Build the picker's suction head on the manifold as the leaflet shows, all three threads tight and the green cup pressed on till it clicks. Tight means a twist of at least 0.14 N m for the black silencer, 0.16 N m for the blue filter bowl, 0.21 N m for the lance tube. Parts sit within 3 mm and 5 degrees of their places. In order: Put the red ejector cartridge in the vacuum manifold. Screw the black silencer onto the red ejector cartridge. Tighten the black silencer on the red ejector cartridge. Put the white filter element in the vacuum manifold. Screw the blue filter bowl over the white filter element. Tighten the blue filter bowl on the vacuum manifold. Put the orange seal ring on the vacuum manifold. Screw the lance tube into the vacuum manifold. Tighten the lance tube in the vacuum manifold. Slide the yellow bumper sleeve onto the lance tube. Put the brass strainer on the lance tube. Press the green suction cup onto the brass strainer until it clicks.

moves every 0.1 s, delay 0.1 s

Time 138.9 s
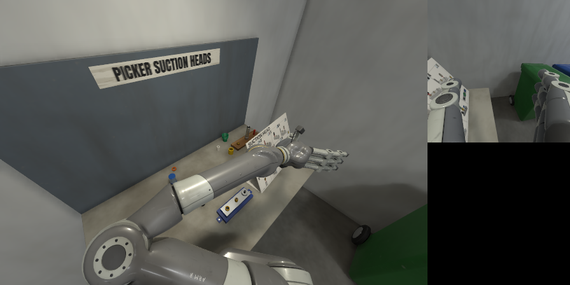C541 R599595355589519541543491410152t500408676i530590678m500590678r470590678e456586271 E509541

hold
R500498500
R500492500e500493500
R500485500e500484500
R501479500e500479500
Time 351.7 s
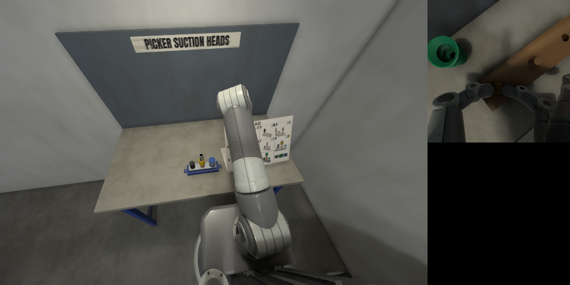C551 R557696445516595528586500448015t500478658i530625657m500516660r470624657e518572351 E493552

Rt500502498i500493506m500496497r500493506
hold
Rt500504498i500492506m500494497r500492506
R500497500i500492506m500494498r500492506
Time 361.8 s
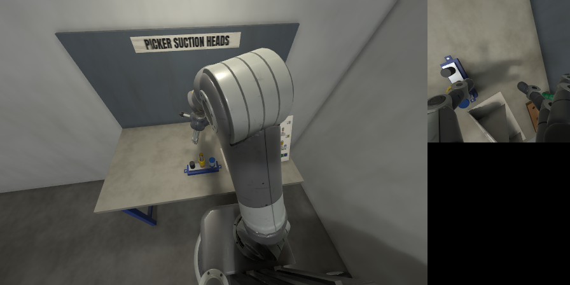C551 R481650395490596528522475594091t500435676i530623658m500550678r470625657e510529297 E493552

R522508550504468491500t500511500
R524509548504468491500t500510500
R526509547504469491500t500499500i500501499m500496500
R529509545504469491500t500502500i500498501m500492499r500495505
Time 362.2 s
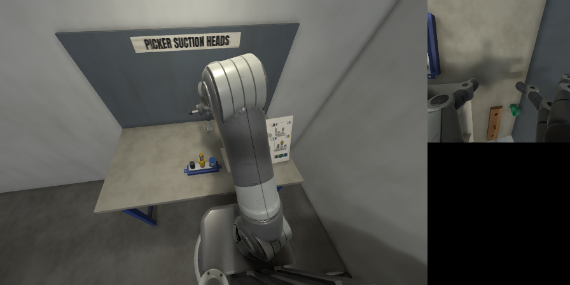C551 R490654417491596527471472592077t500447676i530623658m500547678r470625657e511537315 E493552

R532509541505468492500i500502498m500499500r500500501
R534510538505468492500t500506500i500501499m500497500r500498502
R536510536505469491500t500504500i500505496m500505501r500502498
R538510535505469491500i500505496m500504500
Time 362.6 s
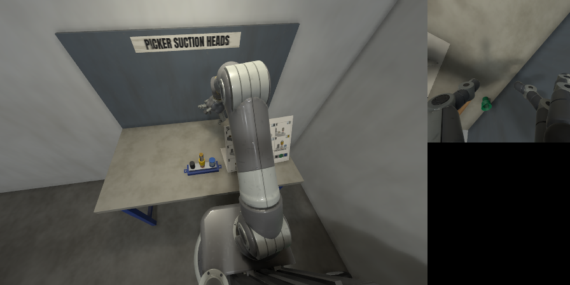C551 R504658436490596527428474565071t500448676i530620661m500543678r470623659e520545330 E493552

R540510534506468491500
R543511534506468491500
R543514533505470492500
R543517533505471492500
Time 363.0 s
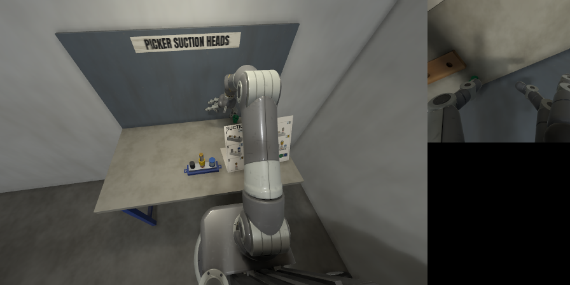C551 R521663451490595529404483521072t500451676i530623658m500546678r470624657e533555342 E493552

R540518530505474492500
R535519526505478493500
R526521520504483494500
R519522514503488496500
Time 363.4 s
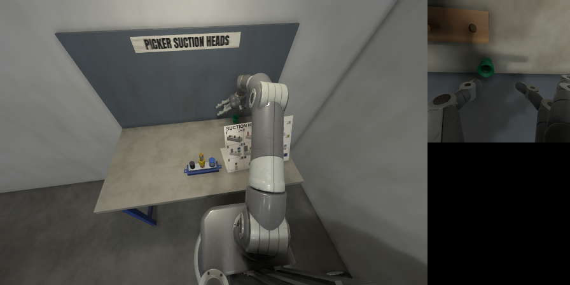C551 R539671464489595531402495480073t500451676i530623658m500547678r470624657e546569351 E493552

R510520509502493498500
R505516504501497499500
R501511501
R500505500
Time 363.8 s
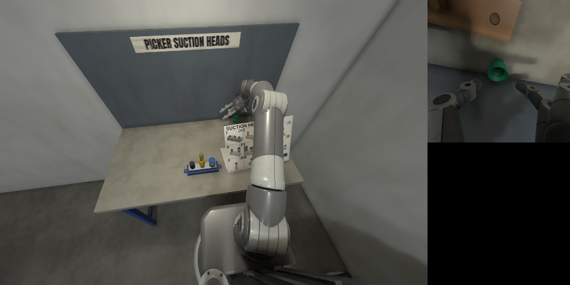C551 R544679469488594531405499468073t500451676i530623658m500547678r470624657e550578355 E493552

hold
hold
R499505500
R499510500
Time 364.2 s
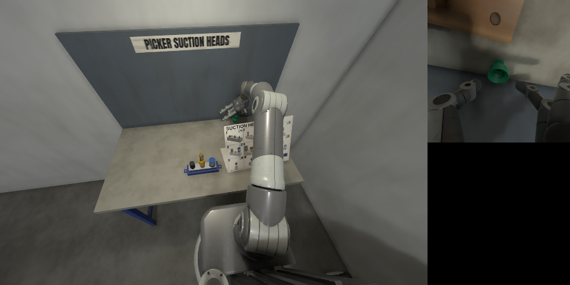C551 R545681469489594532405499468073t500451676i530623658m500547678r470624657e550578356 E493552

R500514500
R500516500
R500517499
R500515499
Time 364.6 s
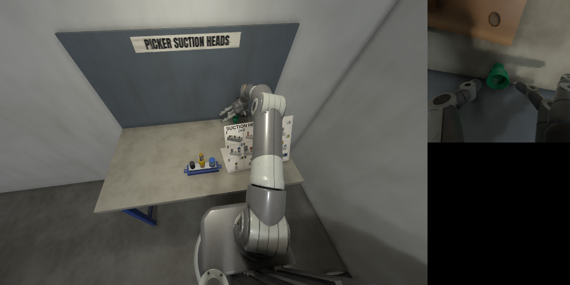C551 R545686469489594531405499468073t500451676i530623658m500547678r470624657e550581357 E493552

R500511500
R500507500
R500504500
hold
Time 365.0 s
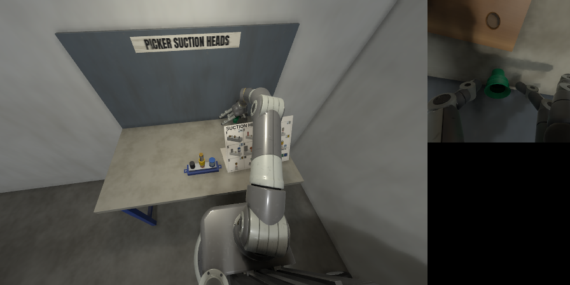C551 R545692469489594531405499468073t500451676i530623658m500547678r470624657e551584358 E493552

hold
R500500500
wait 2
Rt500505500m500495500
hold
R501500500t500505500m500495500
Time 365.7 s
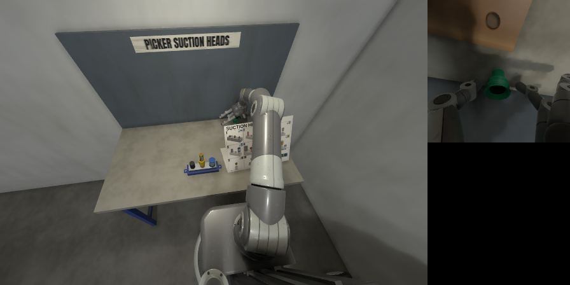C551 R545692469489594532405499468069t500452676i530623658m500545678r470624657e551584358 E493552

Rt500505500m500495500
Rt500505500m500495500
Rt500505500m500495500
Rt500505500m500495500
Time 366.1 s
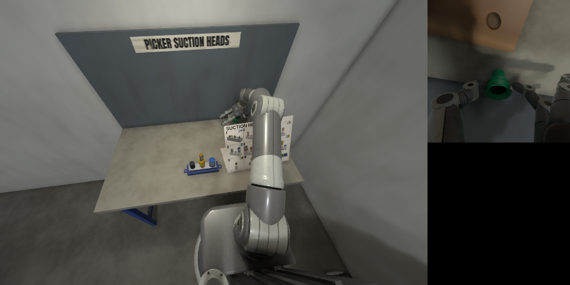C551 R545693469489594532405499468058t500458676i530623658m500539678r470624657e551585358 E493552

Rt500505500m500495500
Rt500505500m500495500
Rt500505500m500495500
Rt500506500m500495500
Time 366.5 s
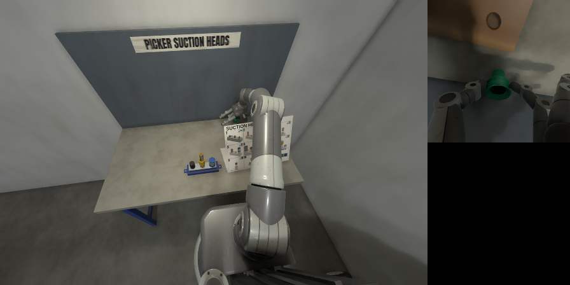C551 R545693469489594532405499468047t500463676i530623658m500533678r470624657e551585358 E493552

Rt500501500m500499500
R500499500t500504499i500501499m500493498r500499501
R500497500t500508497i500497503m500486496r500493506
R500494500t500512496i500493506m500481494
